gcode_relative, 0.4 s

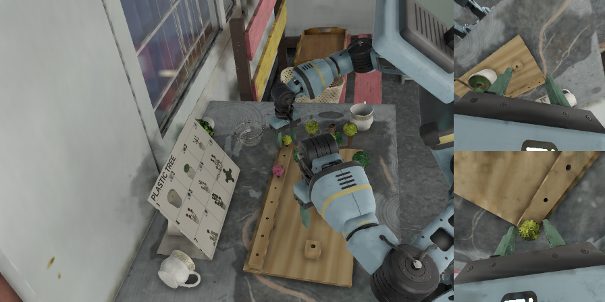R 614 -270 61, 0 0 -100, 71 71 0, 54. L 420 300 301, 1 0 -100, 71 71 1, 68. Base. Camera 315 1057 1164, 30 -71 -63, -95 -27 -14

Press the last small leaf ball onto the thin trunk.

T1 G91 G1 X-0.1 Y0.0 Z-0.2 A0.0 B0.0 C0.0 S25.4
